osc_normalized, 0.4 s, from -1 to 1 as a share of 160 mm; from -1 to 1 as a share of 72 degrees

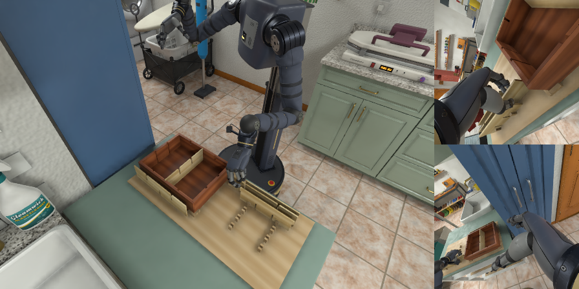R 449 -58 405, -8 84 -53, 99 1 -13, 96, tips 15 -12 123, 21 106 124, 4 106 125, -13 107 122, -28 104 102. L 357 516 72, -17 37 -91, -91 -42 0, 20, tips 15 -30 124, 24 -64 126, 6 -64 125, -10 -40 66, -21 -39 60. Base. Camera 630 998 809, -25 -67 -70, -94 33 1

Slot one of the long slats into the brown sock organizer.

[0.000, 0.000, 0.000, 0.000, 0.000, 0.000, -1.00, 0.000, 0.000, 0.000, 0.000, 0.000, 0.000, 0.000, 0.000, 0.000, 0.000, 0.000, 0.000, 0.000, 0.000, 0.000, -0.051, 0.084, -0.022, 0.000, 0.000, 0.000, 0.60, 0.000, 0.000, 0.000, 0.000, 0.000, 0.000, 0.000, 0.000, 0.000, 0.000, 0.000, 0.000, 0.000, 0.000, 0.000, 0.000, 0.000, 0.000]
